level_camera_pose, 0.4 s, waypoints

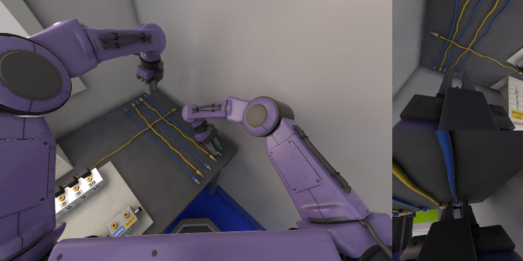R 97 608 338, 53 71 -46, 66 0 75, 24. L -190 386 507, -25 96 14, -49 0 -87, 24. Base. Camera 1487, 0 80 60, 100 0 0
R524652334553571454566500575024 L452597377475596514451500413024 B500500500

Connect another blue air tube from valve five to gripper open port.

R525653334553571453566500575000 L453597377
